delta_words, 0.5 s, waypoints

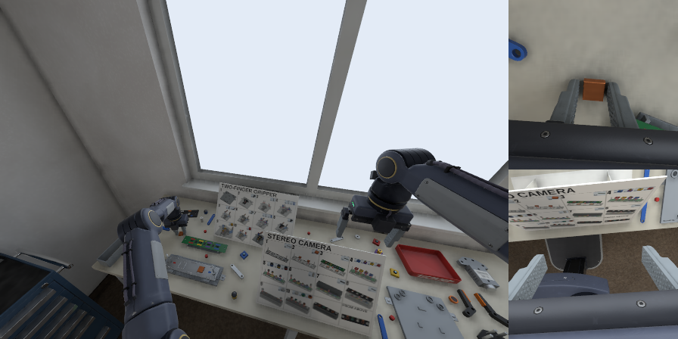R 293 400 279, 0 100 0, 97 0 -24, 110. L -409 814 594, 0 100 1, 99 0 10, 32. Base. Camera 829, 0 55 83, 100 0 0

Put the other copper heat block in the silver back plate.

R right 0 tipaway 0 L right 0 tipaway 0 close 32 B500500500
